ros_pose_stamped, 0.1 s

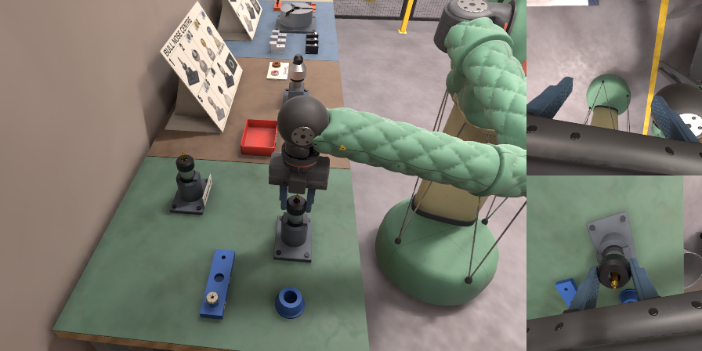R 759 -532 122, 0 0 -100, -19 98 0, 41. L 636 78 278, 0 0 -100, 0 -100 0, 110. Camera 1250 -420 677, -68 -26 -69, -35 94 -1
right_pose: {position: {x: 0.7592, y: -0.5319, z: 0.1217}, orientation: {x: -0.098, y: 0.995, z: 0.001, w: 0.000}}
right_gripper: {position: 0.0409}
left_pose: {position: {x: 0.6359, y: 0.0780, z: 0.2783}, orientation: {x: -1.000, y: 0.000, z: 0.001, w: 0.000}}
left_gripper: {position: 0.1100}

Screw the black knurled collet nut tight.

right_pose: {position: {x: 0.7587, y: -0.5322, z: 0.1207}, orientation: {x: 0.067, y: 0.998, z: 0.000, w: 0.000}}
right_gripper: {position: 0.0350}
left_pose: {position: {x: 0.6359, y: 0.0778, z: 0.2784}, orientation: {x: -1.000, y: 0.000, z: 0.000, w: 0.001}}
